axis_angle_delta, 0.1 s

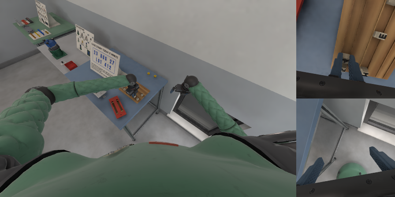R 584 -311 107, 28 8 -96, -18 -97 -14, 110. L 638 69 46, 0 0 -100, 71 -71 0, 15. Base. Camera 131 -9 798, 52 -5 -85, -10 -99 0

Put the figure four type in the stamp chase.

right position: 0.0 0.0 0.0
left position: 0.4 1.3 3.0; gripper: 0.9
base: 0.0 0.0 0.0
